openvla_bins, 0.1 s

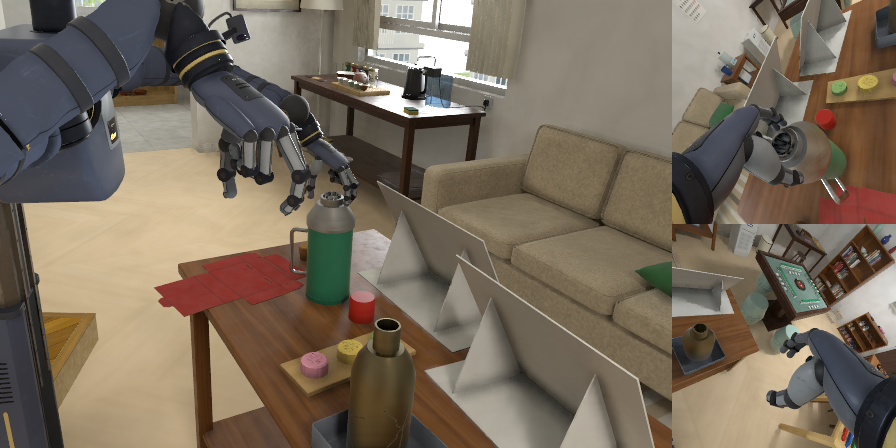R -86 -35 674, -5 93 37, 90 21 -39, 65, tips 15 7 124, 24 86 126, 6 86 126, -10 40 66, -22 39 60. L -16 -66 1431, -5 92 38, -94 -17 30, 78, tips 15 0 125, 24 -93 125, 6 -93 125, -10 -40 66, -22 -39 59. Camera 749, 5 -92 -38

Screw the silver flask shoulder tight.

128 128 128 128 128 128 171 128 128 128 128 128 128 128 128 128 128 128 128 128 128 128 128 128 128 129 99 116 210 128 128 128 128 128 128 128 128 128 128 128 128 128 128 128
